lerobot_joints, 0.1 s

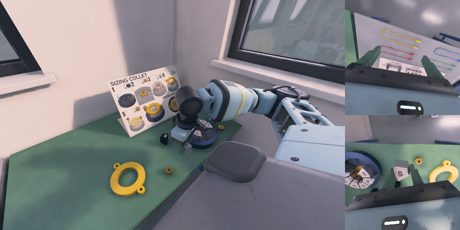R joints 83 74 -60 131 84 -96 45, 363 -330 122, 0 0 -100, -18 98 0, 37. L joints 16 114 10 86 114 -93 0, 408 580 306, 0 0 -100, 0 100 0, 110. Torso joints 436. Base. Head -45 38. Camera 159 -61 540, 56 -56 -62, -71 -71 0
{"right_j1.pos": 82.8, "right_j2.pos": 73.8, "right_j3.pos": -60.4, "right_j4.pos": 131.5, "right_j5.pos": 84.0, "right_j6.pos": -95.5, "right_j7.pos": 44.9, "right_grip.pos": 34, "left_j1.pos": 16.2, "left_j2.pos": 113.9, "left_j3.pos": 9.5, "left_j4.pos": 86.0, "left_j5.pos": 113.6, "left_j6.pos": -93.2, "left_j7.pos": 0.3, "left_grip.pos": 100, "t1.pos": 436.2, "forward.pos": 0.0, "left.pos": 0.0, "turn_left.pos": 0.0, "pan.pos": -45.0, "tilt.pos": 38.0}

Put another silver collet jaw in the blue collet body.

{"right_j1.pos": 84.5, "right_j2.pos": 75.7, "right_j3.pos": -58.3, "right_j4.pos": 129.3, "right_j5.pos": 87.0, "right_j6.pos": -97.1, "right_j7.pos": 44.9, "right_grip.pos": 25, "left_j1.pos": 16.2, "left_j2.pos": 113.8, "left_j3.pos": 9.5, "left_j4.pos": 86.1, "left_j5.pos": 113.5, "left_j6.pos": -93.2, "left_j7.pos": 0.3, "left_grip.pos": 100, "t1.pos": 436.3, "forward.pos": 0.0, "left.pos": -0.2, "turn_left.pos": 0.0, "pan.pos": -45.0, "tilt.pos": 38.0}
